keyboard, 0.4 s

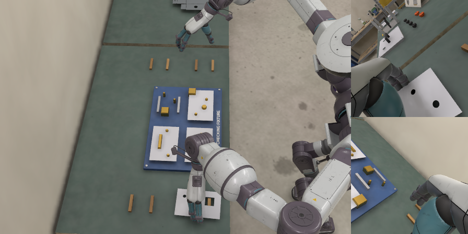R 46 1308 1384, 0 100 1, -96 0 -26, 119, tips 21 -14 152, 30 129 153, 6 130 155. L 32 1473 692, 11 99 -3, 11 2 99, 106, tips 22 6 153, 30 -120 154, 6 -121 155. Base. Camera 2342, -3 80 60, 100 4 0

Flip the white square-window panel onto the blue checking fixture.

L> r9 x15 thumb -1 2 0 index -1 -1 0
